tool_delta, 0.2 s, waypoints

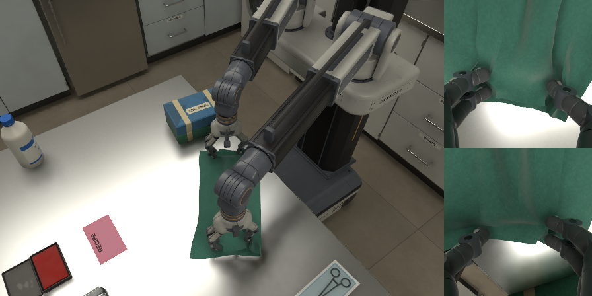R 10 913 742, 0 100 -1, -100 0 -6, 62, tips 0 -41 145, 12 38 146, -12 38 146. L 23 913 440, 0 100 0, 98 0 19, 62, tips 0 41 145, 12 -38 146, -12 -38 146. Camera 1810, 0 77 64, 100 0 0

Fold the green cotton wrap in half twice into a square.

R499505502500500500520t500491499i500511499m500511500 L500495503500500500519t500508499i500490500m500489499
